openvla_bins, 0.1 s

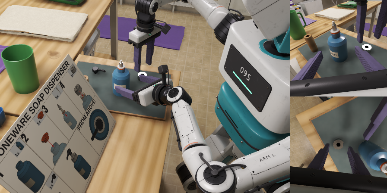R -8 -126 1193, -6 73 68, -67 48 -57, 56. L -53 -47 1097, -60 -21 77, 77 -40 49, 100. Base. Camera 810, 6 -72 -69

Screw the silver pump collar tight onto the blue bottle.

128 129 129 128 128 127 113 128 128 128 128 128 128 198 128 128 128
